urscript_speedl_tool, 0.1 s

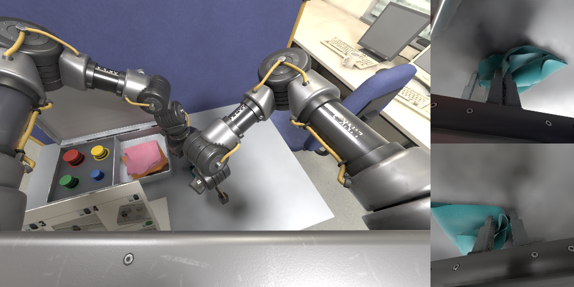R -51 583 231, -21 94 29, -63 10 -77, 25. L -76 556 297, 29 92 -25, 65 0 76, 2. Base. Head 0 56. Camera 602, 0 83 56, 100 0 0

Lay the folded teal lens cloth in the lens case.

speedl(in_tool([0.004, -0.015, -0.001, 0.00, 0.00, 0.00]), a=5) # right
rq_move(205) # right
speedl(in_tool([0.000, 0.000, 0.000, 0.00, 0.00, 0.00]), a=5) # left
rq_move(255) # left
set_base([0.000, 0.000, 0.00])
set_head([0.00, 0.00])
